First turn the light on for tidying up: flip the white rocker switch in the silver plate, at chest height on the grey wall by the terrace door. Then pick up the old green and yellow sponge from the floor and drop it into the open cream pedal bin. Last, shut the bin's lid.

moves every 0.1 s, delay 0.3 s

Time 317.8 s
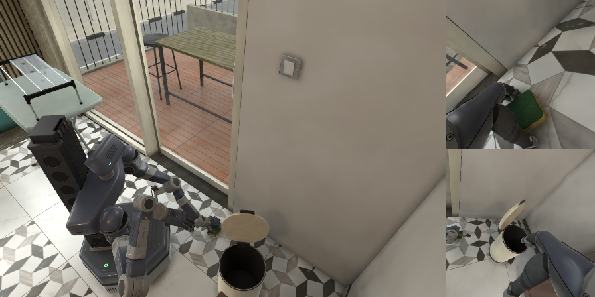C541 R454759411500600500599500512096t515488623i521606624m504606625r487607622l472604602e422753344 L490920505501600501429501429088t515505624i521402626m503400626r487401621l472402605e423817522

Lt500489500i500510500m500512500r500512500l500513501
Lt500489500i500510500m500512500r500510500l500506500
Lt500499500i500501500m500504500r500502500
Lt500494500i500501500r500501500l500500499
Lt501489499i500504499m500500499r500502500l500502500
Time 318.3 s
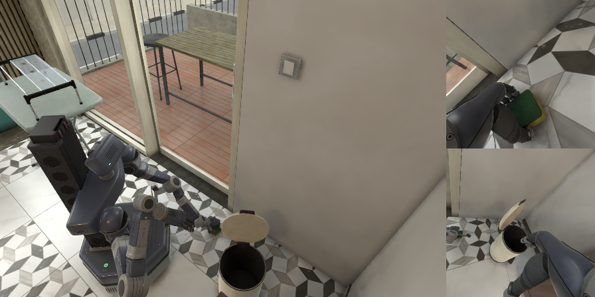C541 R454759411500600500599500512096t515488623i521606624m504606625r487607622l472604602e422753344 L490919505501600500429501430058t515491625i521418626m504418625r487421622l472420609e423817522

Lt501487499i500506499m500501499
Lt501487499m500503500l500502501
Lt501487499i500506500m500504500r500504500l500503500
L500501501500500500500i500506500m500504500l500503500
Lt500488499i500506500m500504500r500505500l500503500
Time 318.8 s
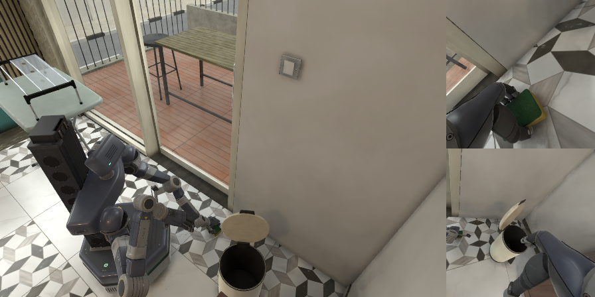C541 R454759411500600500599500512096t515488623i521606624m504606625r487607622l472604602e422753344 L490920505500600500429500430052t515487624i521421625m504419625r487421622l472420609e423817522

L499501501i500506499m500504499r501505500l500503500
Lt500489498i500507499m500504499l500503500
Lt500489498r500504500l500503500
Lm500503500
Lt500490499i499506500m500503500r500504499
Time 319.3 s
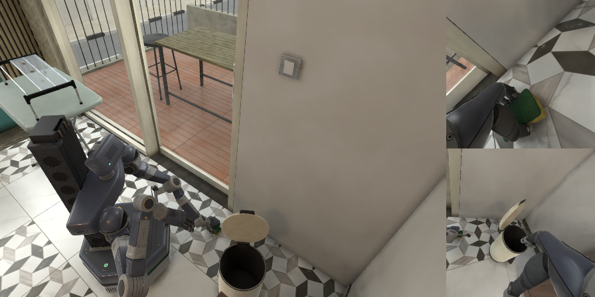C541 R454759411500600500599500512096t515488623i521606624m504606625r487607622l472604602e422753344 L490920505500600500429500430044t516482624i521425625m504423625r487425622l472425609e423817522

L499498500m500503500l501502500
L499487501m500503500
L501473502t499493499i500505499m500503500r500504500l500503500
L502461502t499495500l500503500e503488530
L503455502t499496500i500503500r500504500e504485530
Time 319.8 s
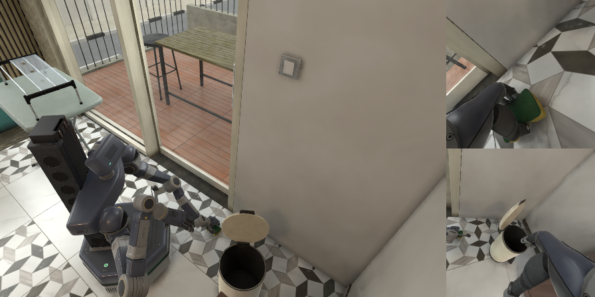C541 R454759411500600500599500512096t515488623i521606624m504606625r487607622l472604602e422753344 L490917505500600500429500430038t517479624i520427625m504425625r487427622l472427609e423817525

L502454502500501501500t499497500i500502500m500501500e503485527
L502459502e502486521
L501475502t499496500i500502500
hold
L500499500t499496500
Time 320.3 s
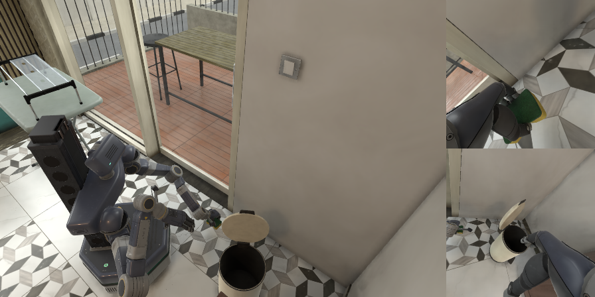C541 R454759411500600500599500512096t515488623i521606624m504606625r487607622l472604602e422753344 L491894506500600500428500430041t516483625i521426626m504426625r487429622l472429609e424810540

hold
L500498498t499495499
L498494488501503498500
L496489476501506495500
L493483465501508493500e506498492
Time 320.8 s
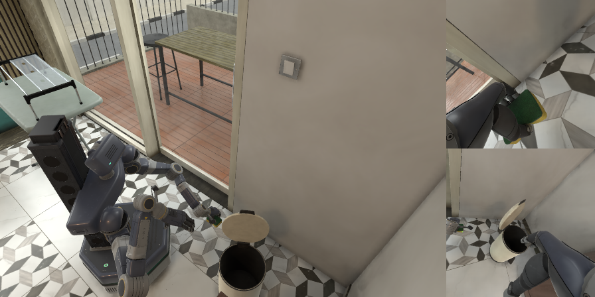C541 R454759411500600500599500512096t515488623i521606624m504606625r487607622l472604602e422753344 L491892506500600500428500430044t516485625i521426626m504426625r487430622l472429609e424809541

L491478457502509493500e508497489
L489475455502510493500e509497486
L487474456502510493500i500502500e510496484
L487472457502509493500e511495482
L488471458503508493500e511494479
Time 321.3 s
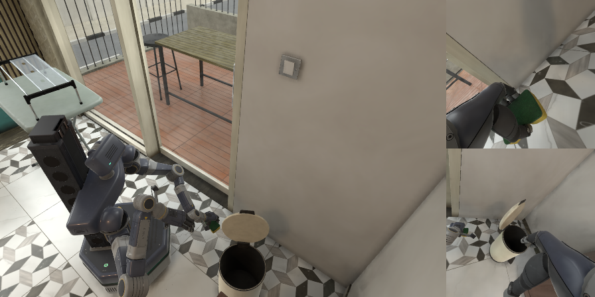C541 R454759411500600500599500512096t515488623i521606624m504606625r487607622l472604602e422753344 L488882486512599502419511442045t516486625i521426626m504426625r487430622l472429609e427808536

L489469458503508493500e512492476
L489468459503508494500e512490475
L491467460503508495500e511489473
L494466460503508495500e510488472
L496466460503508495500e510486471
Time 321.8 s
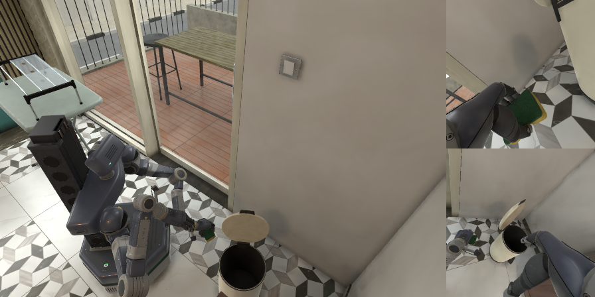C541 R454759411500600500599500512096t515488623i521606624m504606625r487607622l472604602e422753344 L482865463525597505413525457045t516485625i521425626m504426625r487430622l472429609e434804524

L498466460502508495500e509484470
L502465461502507495500e507483470
L505465462502507495500e506482470
L508465462502507495500e505481472
L512466463502507496500e503480473
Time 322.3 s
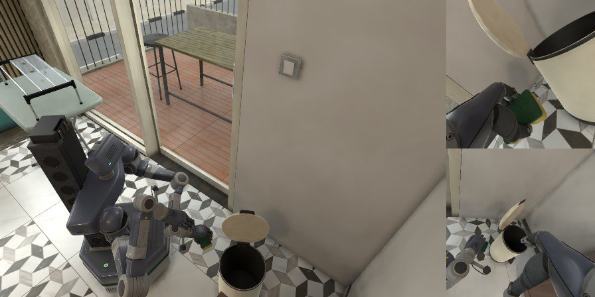C541 R454759411500600500599500512096t515488623i521606624m504606625r487607622l472604602e422753344 L481846440535593506411535472045t516485625i521425626m504426625r487430622l472429609e439795507

R499499501 L517467464501508496500e502479476
L521468464500508496500e500480478
L526472466499508496500e499483480
L531475468499509497500e498485482
L537481472498510497500e498488486
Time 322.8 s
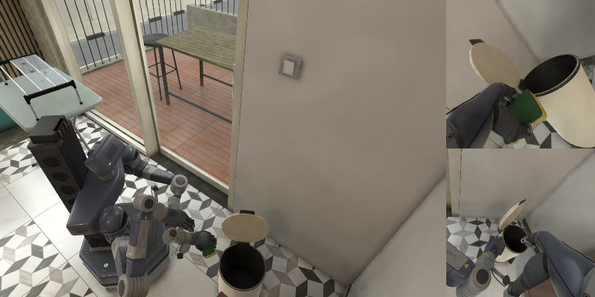C541 R454759411500600500599500512096t515488623i521606624m504606625r487607622l472604602e422753345 L489828419543590503411543486045t516485625i521425626m504426625r487430622l472429609e441784492

L542488476496510497500e497491488
L546500483494511498500
L547509491493512499500
L542521501492512500500
L534527508492510500500
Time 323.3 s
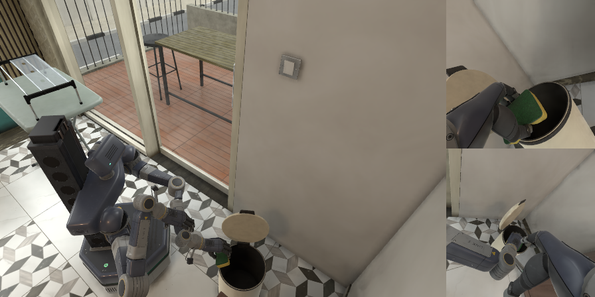C541 R454759411500600500599500512096t515488623i521606624m504606625r487607622l472604602e422753345 L511820404546588491411546501045t516486625i521425626m504426625r487430622l472429609e439778484

L525527511493508500500
L517522510494506500500
L509514508
L502505504499501500500
hold
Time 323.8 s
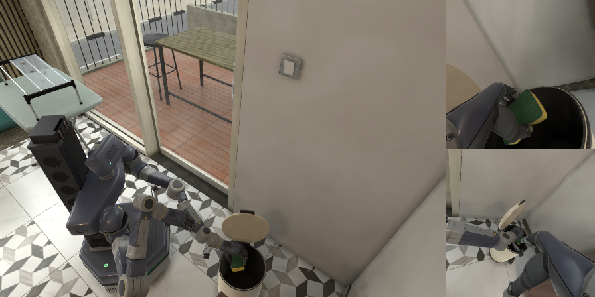C541 R454759411500600500599500512096t515488623i521606624m504606625r487607622l472604602e422753345 L528832405542586472412546510045t516486625i521425626m504426625r487430622l472429609e438785485

hold
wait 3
L499499501
hold
hold
L499499501
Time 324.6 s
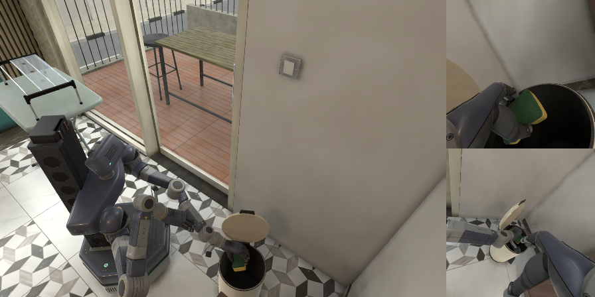C541 R454759411500600500599500512096t515488623i521606624m504606625r487607622l472604602e422753345 L529834406542586471412546511045t516486625i521425626m504426625r487430622l472429609e438785486

hold
Lt499496500i501500500m500498500r501500500l500498500
Lt499506501i500491501m500489501r500489501l500491501
Lt499515500i500481500m500480500r500479501l499476498
Lt499517499i500480499m500480499r500476499l499476496
Lt500514499i500486498r501482498l501484495
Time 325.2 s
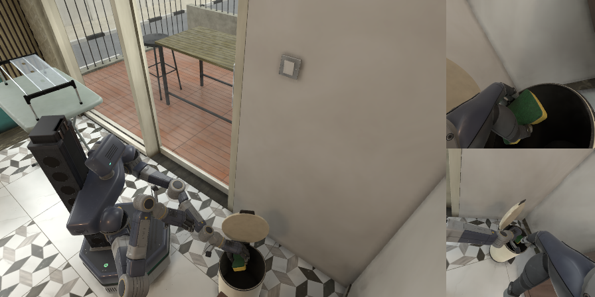C541 R454759411500600500599500512096t515488623i521606624m504606625r487607622l472604602e422753345 L529834406542586471412546511047t516486625i521424626m504424626r487428622l472428609e438785486

Lt500507500l501494497
Lt500502500m500498500r500497499
Lt500499500l500499500
hold
hold
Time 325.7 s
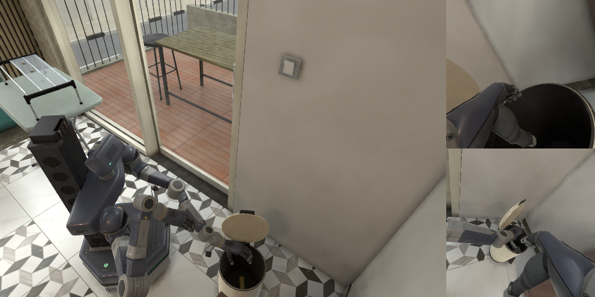C541 R454759411500600500599500512096t515488623i521606624m504606625r487607622l472604602e422753345 L529834406542586471412546511089t515506625i521402625m504402625r488401621l472402605e438785486

hold
hold
L502485502501501500500t500503500i500497500m500497500r500497500l500498499
L505471504
L506458507502502501500l500498499e510479512
L504450507502503502500e511474514
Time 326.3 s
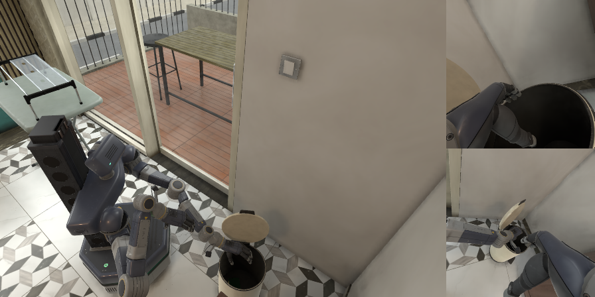C541 R454759411500600500599500512096t515488623i521606624m504606625r487607622l472604602e422753345 L529833406541586471412546511088t515505625i521401625m504402625r487401621l472401605e439784487

L503446509502502501500e509475515
L501447510502501501500e507476513
L499446512502501502500e506475512
L497447514503501502500e504475513
Re500501500 L496448518503501502500e504475513
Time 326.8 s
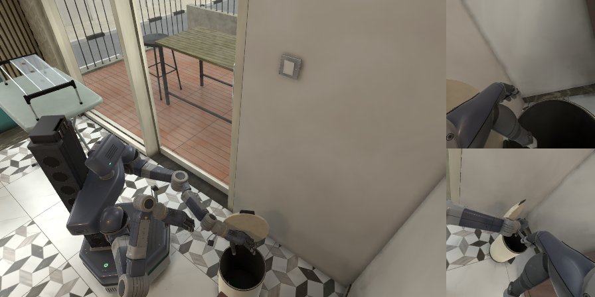C541 R454759411500600500599500512096t515488623i521606624m504606625r487607622l472604602e422753344 L531808410539588473412544516094t515508624i521398625m504399625r487398621l472399604e444772495

L496450522502500503500e503476514
L496453527502499503500e502478516
L496457532502499503500e501480520
L496465539503499504500e501482523
L496474545503498506500e499485528
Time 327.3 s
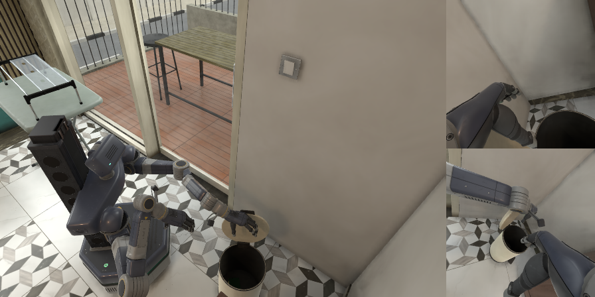C541 R454759411500600500599500512096t515488623i521606624m504606625r487607622l472604602e422753344 L530779420535591477410539518094t515508624i521398625m504399625r487398621l472399604e446758503

L497489549503498507500e499493531
L498505549503499507500e499502533
L497522542504500507500
L495533532504501507500
L494534518503501507500
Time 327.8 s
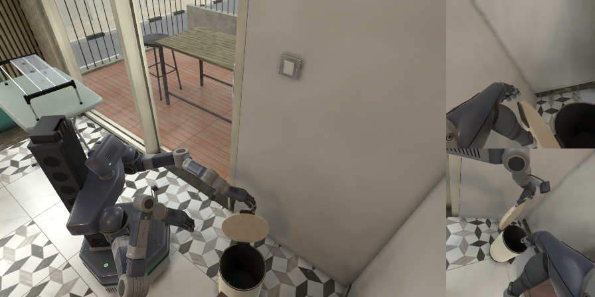C541 R454759411500600500599500512096t515488623i521606624m504606625r487607622l472604602e422753344 L528767444526595483406529518094t515508624i521398625m504399625r487398621l472399604e445752520

L494528506502500505500
L494516490501500503500
L495504477
L496498470e503493475
L496497468e502491473
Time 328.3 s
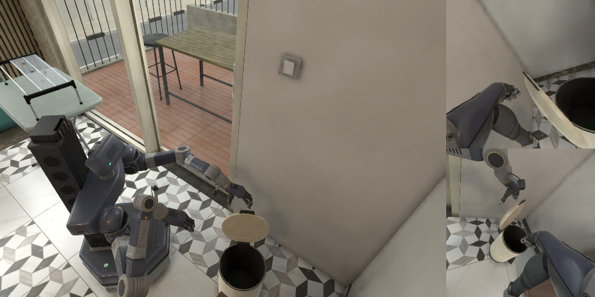C541 R454759411500600500599500512096t515488623i521606624m504606625r487607622l472604602e422753344 L525783455515598488403517520094t515508624i521398625m504399625r487398621l472399604e445760526

L496497467
L496499467
L496502467i501501501
L496504468
L495506468
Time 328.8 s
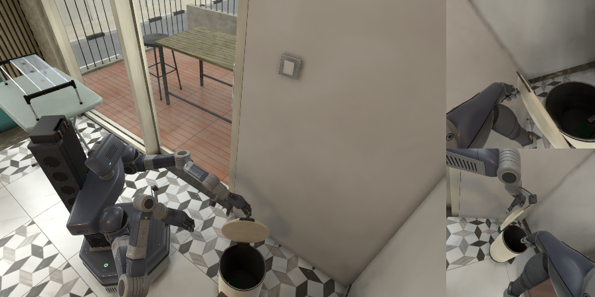C541 R454759411500600500599500512096t515488623i521606624m504606625r487607622l472604602e422753344 L523782438514598488403516520094t515508624i521398625m504399625r487398621l472399604e446757511

L496508469
L496509470
L496510473
L497506484
L499501495
